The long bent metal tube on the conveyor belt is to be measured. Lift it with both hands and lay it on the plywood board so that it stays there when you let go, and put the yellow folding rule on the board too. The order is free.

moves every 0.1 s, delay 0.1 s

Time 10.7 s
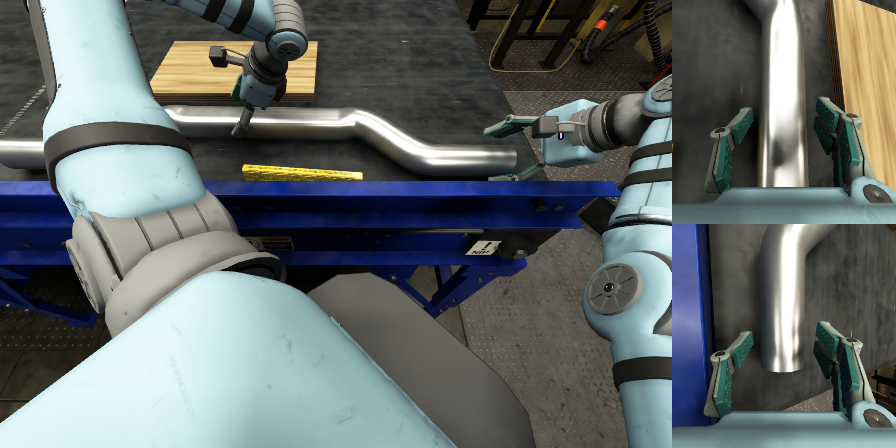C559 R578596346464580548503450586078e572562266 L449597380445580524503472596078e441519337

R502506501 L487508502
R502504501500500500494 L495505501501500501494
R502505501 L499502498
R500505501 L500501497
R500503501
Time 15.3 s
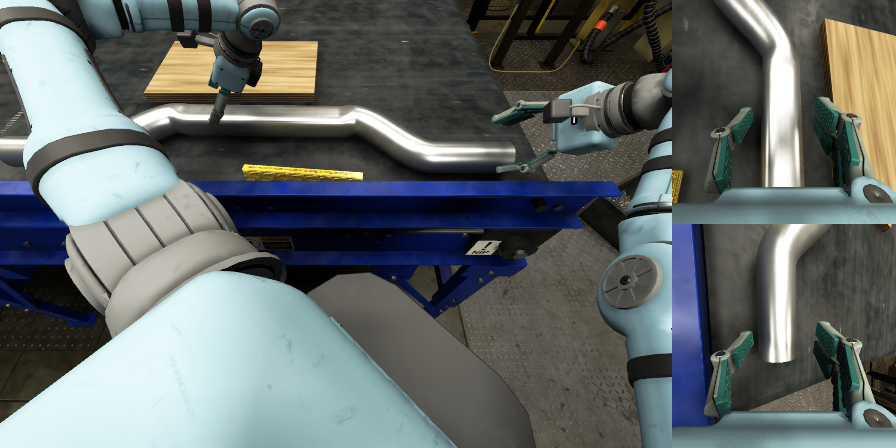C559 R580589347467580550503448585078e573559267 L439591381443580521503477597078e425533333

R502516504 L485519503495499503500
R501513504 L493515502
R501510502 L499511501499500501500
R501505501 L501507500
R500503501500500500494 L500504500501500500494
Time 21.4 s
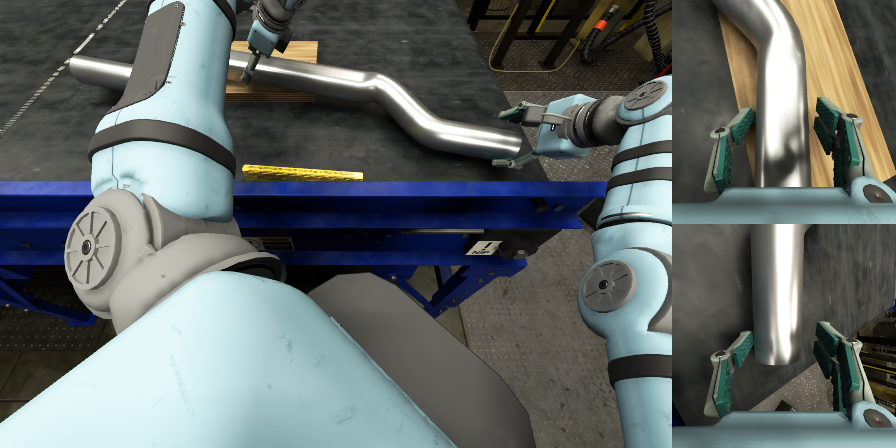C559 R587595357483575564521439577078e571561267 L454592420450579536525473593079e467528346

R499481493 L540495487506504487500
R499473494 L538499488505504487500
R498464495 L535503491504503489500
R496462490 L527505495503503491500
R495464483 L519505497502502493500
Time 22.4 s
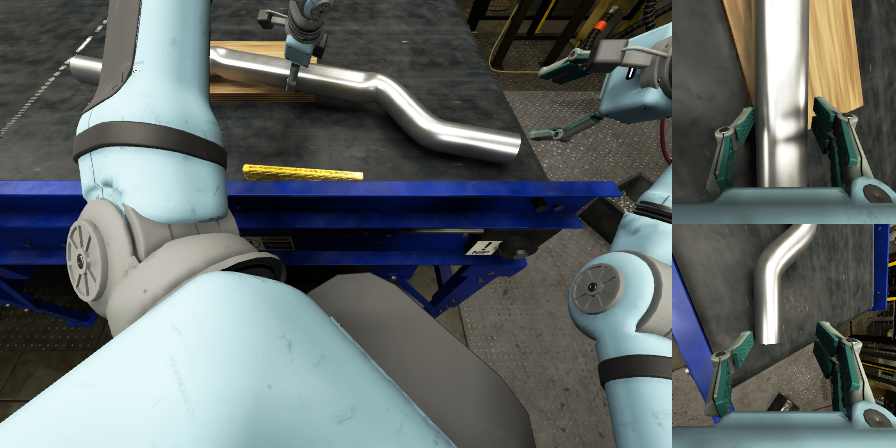C559 R583566344484574565521438576078e570563267 L478593414475583549523456587073e466516341

hold
hold
L500500499500500500460
R500500499 L500500499500500500460
L500500500500500500460
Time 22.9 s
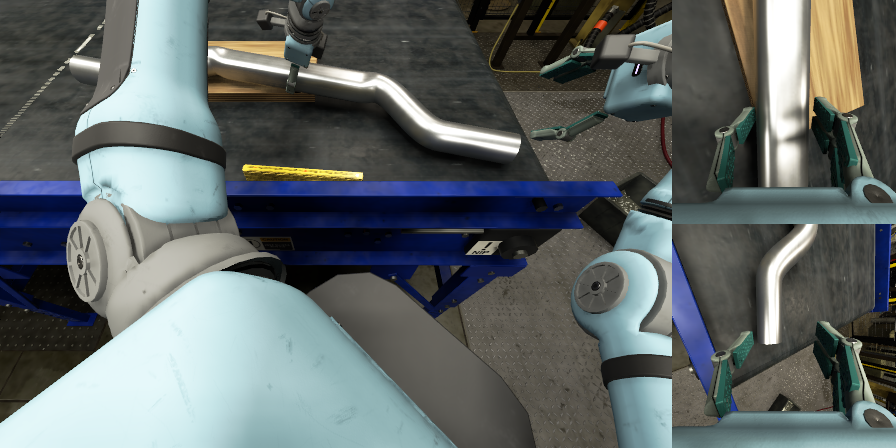C559 R583566343483575564521439577078e570562267 L478593414475584549523456587070e465516341

L500499501501500500460
L500499502501500500490
L500499502501500500490
L500499502501500500490
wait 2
L498499503
L495499506
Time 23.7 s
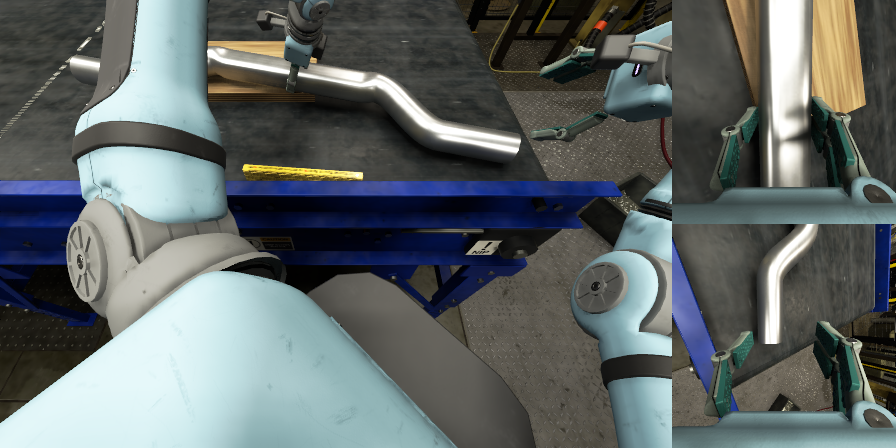C559 R583566343483575564521439577078e570563267 L478593414475584548524457587063e465516341

L490499510
R499500500 L485499513502501500500
L481499515
L478499517502502500500
L476499519503502500500
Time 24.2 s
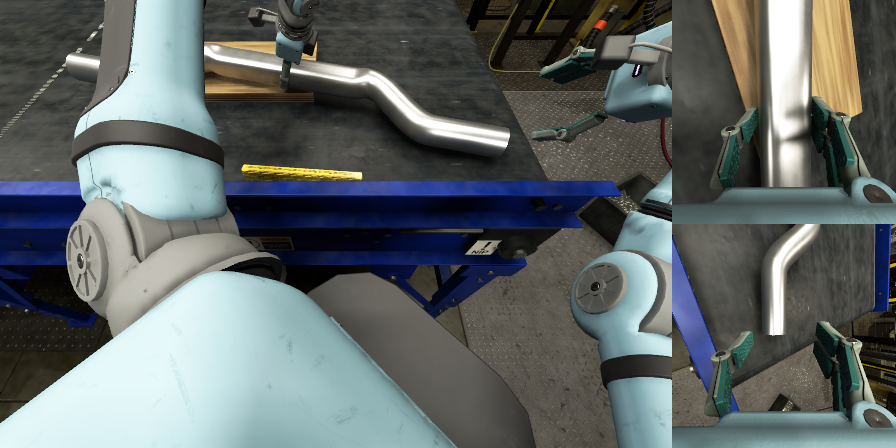C559 R583566343483575564521439577078e570563267 L473593418475584548524457587063e462518342

L475499519504502500500
L475499519504502500500
L476499519504502500500
L476499520504502501500
L475498520504503501500
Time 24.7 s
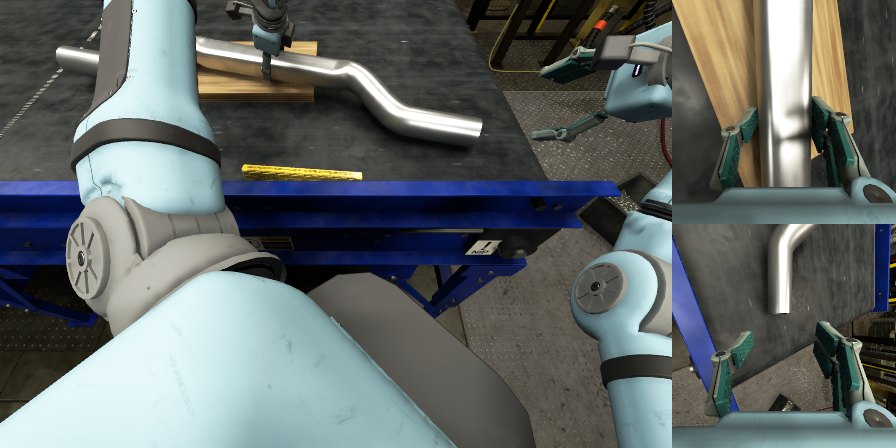C559 R583566343483575564521439577078e570563267 L461593427478583551525454585063e456524344

L476499519504503501500
L478499518503502501500
L483499514503502501500
L488498510
L492498507
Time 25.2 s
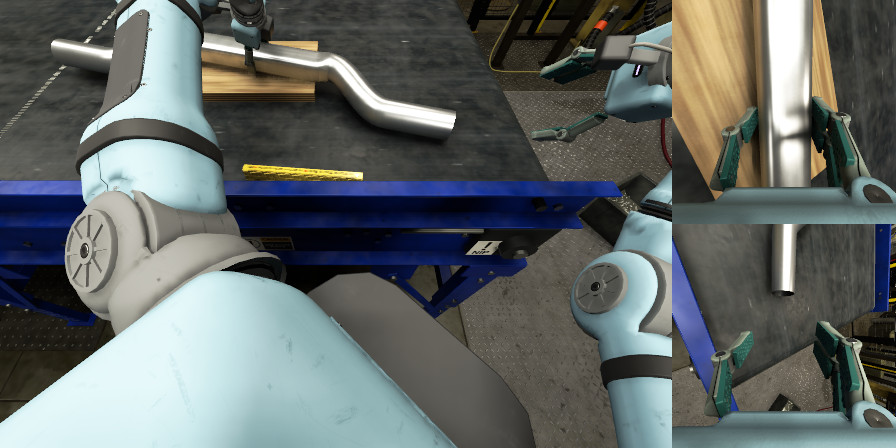C559 R583566343483575564521439577078e570563267 L451593435482582554526451583063e455531346

L495498505
R499499500
hold
hold
hold
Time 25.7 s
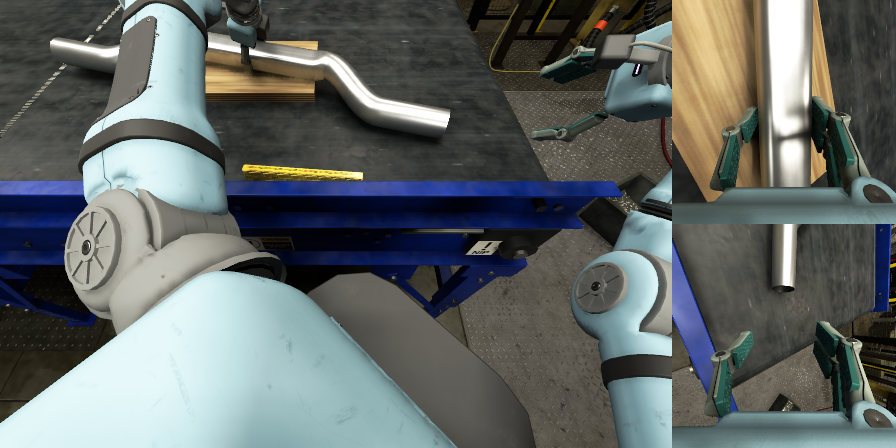C559 R583566343483575564521439577078e570563267 L449593436481582554526451583063e456533346

hold
L499498502502501501500
R499499500
hold
R499499500
hold
hold
R500500499 L500499499500500500500
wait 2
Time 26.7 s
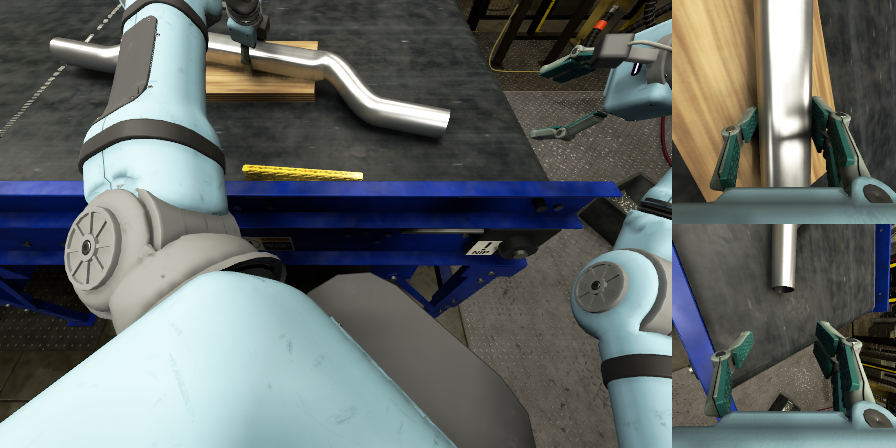C559 R582566343483575564521439577078e570562267 L449593436481582554526451583063e456532346

hold
L500499499500500500514
L500499499500500500507
hold
L500500500
L500500500500500500508
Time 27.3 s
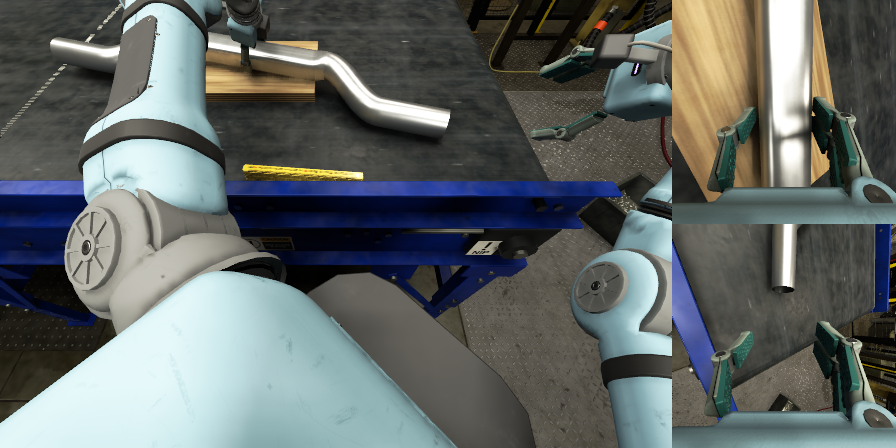C559 R582566343483575564521439577078e570562267 L449593436481582554526451583070e456532346

R500500500 L500497502501501500500
L500494503502501501500
L500492501
L500492499
L499486496
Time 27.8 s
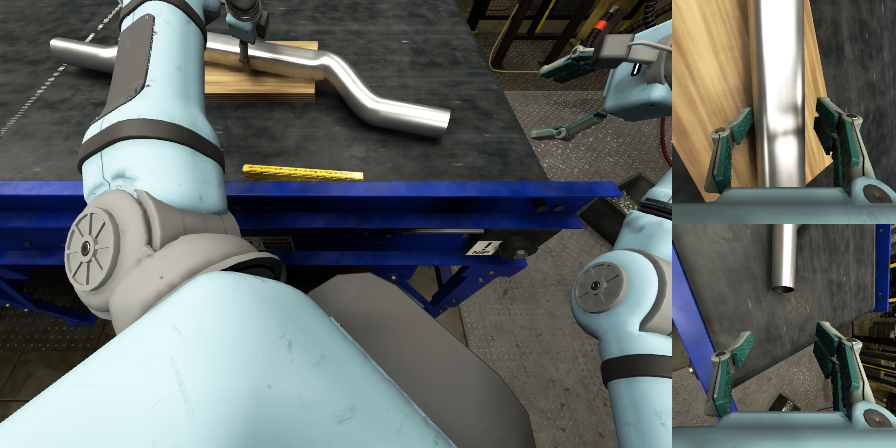C559 R582566343483575564521439577078e570562267 L449591437481581556527450582078e456532346

L498478493
L501470486499500500500
L505465478497500499500
L512476465494499497500
L518493451491498496500
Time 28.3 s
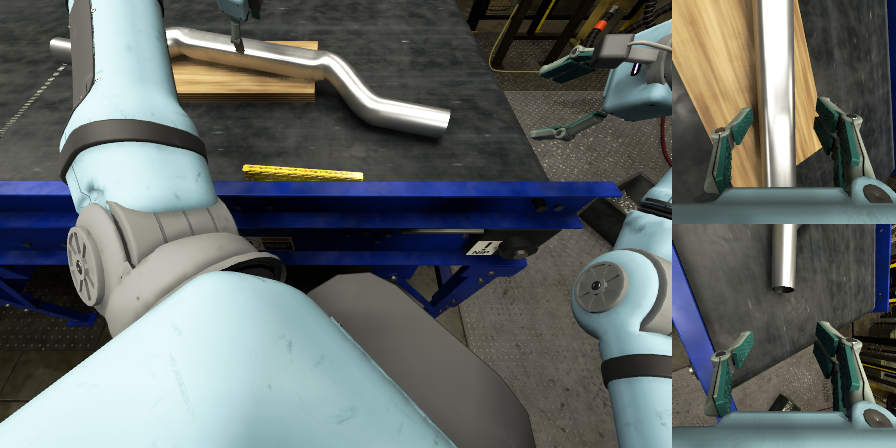C559 R582566343483575564521439577078e570562267 L450577429482582554527451583078e449522341

L522504445489497496500
L523507444488497496500
L523507443487497496500
L522507443486498495500
L523507442486498495500
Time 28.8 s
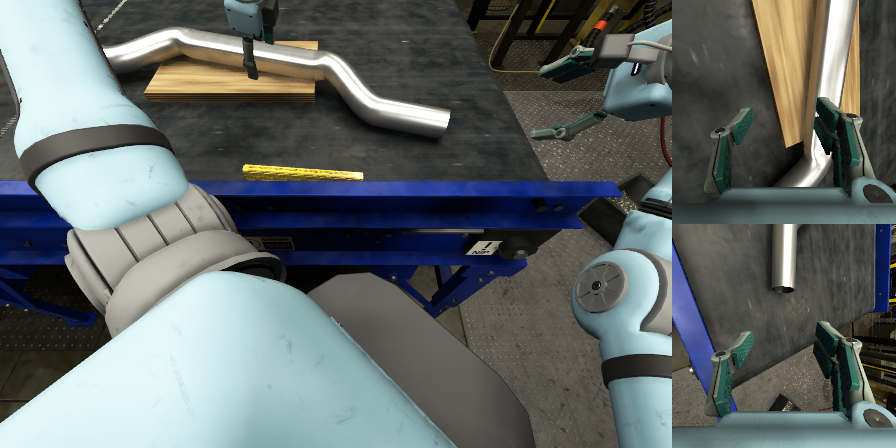C559 R582566343483575564521439577078e570562267 L463578399486591539520464591078e434516332

L523507443487498496500
L523507442487498496500
L523507443487497495500
L523507442486497495500
L522506443486498495477
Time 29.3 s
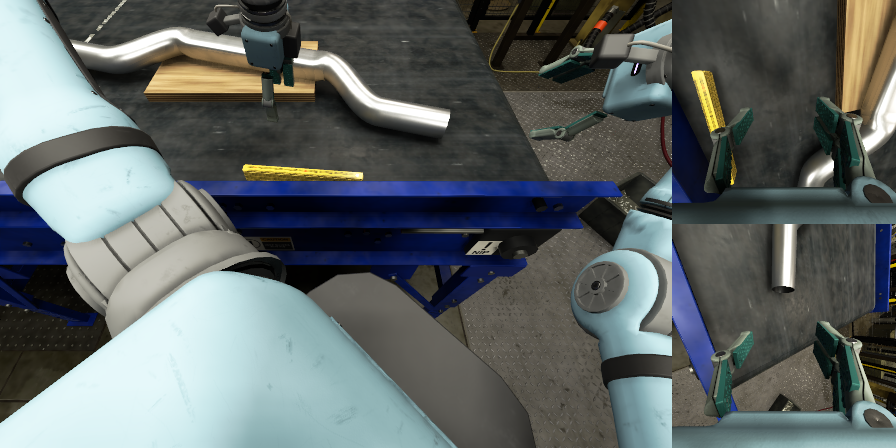C559 R582566343483575564521439577078e570562267 L475581369493598520514481597078e429515327

L522505446487498495500
L520505451488498495500
L515504463491499496500
L510502476494499497500
L505502487495499498500
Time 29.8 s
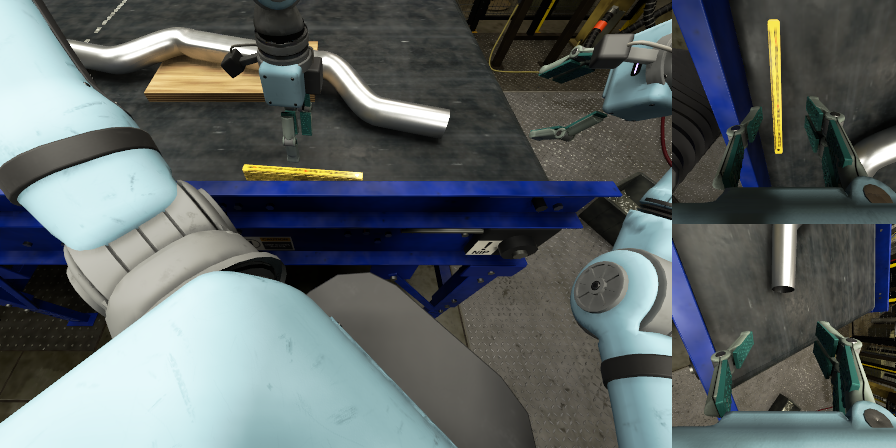C559 R582566343483575564521439577078e570562267 L486584343499600503510497599055e433505323

hold
hold
hold
L501506499
L501514499
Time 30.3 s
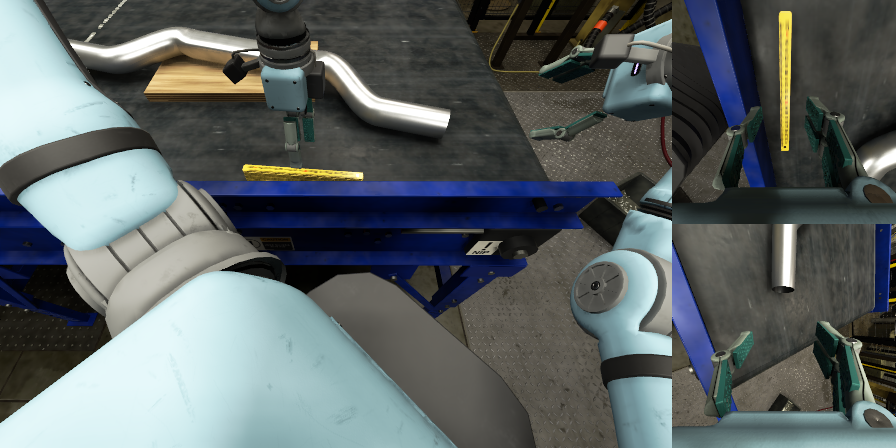C559 R582566343483575564521439577078e570562267 L486585342500600500509500600055e433506323

L500523499
L499529500
L500527500
L500522499
L500517498
